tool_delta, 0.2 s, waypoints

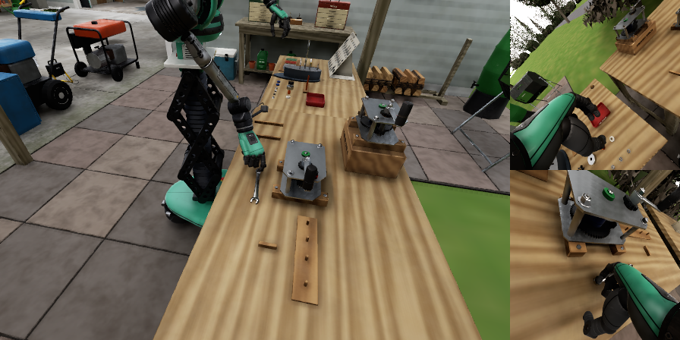R 21 582 767, -10 99 14, 59 17 -79, 39, tips 15 10 115, 15 85 116, 6 43 74, -10 40 66, -21 39 59. L 138 275 1493, 0 100 0, -92 0 40, 36, tips 15 -22 124, 24 -72 125, 7 -73 125, -10 -40 66, -21 -39 60. Base. Camera 1447, 3 62 78, 100 -5 0

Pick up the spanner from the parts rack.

R488489502501501510499t500500500i500499500m500500500r500500500l500501499 L500500500500500500499t500500500i500501500m500499500r500500500l500500500
